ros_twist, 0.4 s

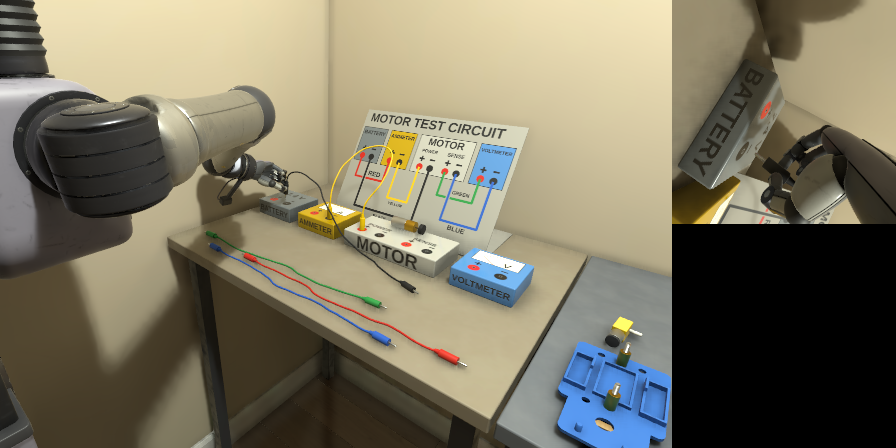R 596 140 84, 56 -68 -47, 77 63 0, 3, tips 16 27 91, 16 47 91, 6 38 52, -8 36 47. Base. Camera -87 -581 404, 71 58 -39, 64 -77 1

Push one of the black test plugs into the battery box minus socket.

twist: {linear: {x: 0.000, y: -0.004, z: -0.021}, angular: {x: -0.25, y: 0.02, z: 0.00}}
gripper: {position: 0.000}
thumb: {thumb_x: 0.000, thumb_y: 0.000, thumb_z: 0.000}
index: {index_x: 0.000, index_y: 0.000, index_z: 0.000}
middle: {middle_x: 0.000, middle_y: 0.000, middle_z: 0.000}
ring: {ring_x: 0.000, ring_y: 0.000, ring_z: 0.000}
cmd_vel: {linear: {x: 0.000, y: 0.000}, angular: {z: 0.000}}
